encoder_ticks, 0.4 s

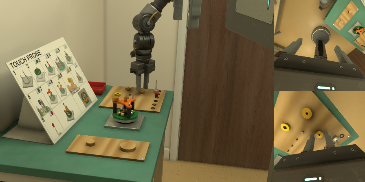R joints 60 78 -110 92 -41 -7 -22, 308 -590 30, 0 0 -100, -83 -56 -1, 34. L joints 128 22 -96 132 -71 31 -156, 365 128 452, 0 0 -100, 0 -100 0, 110. Torso joints 928. Camera 638 967 592, -18 -92 -34, -98 18 3
2736,2935,796,3095,1583,1966,1796,34,3507,2295,951,3554,1245,2404,275,110,928

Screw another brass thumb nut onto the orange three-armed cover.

2748,2918,749,3077,1619,1973,1804,34,3507,2295,951,3555,1246,2403,277,110,928
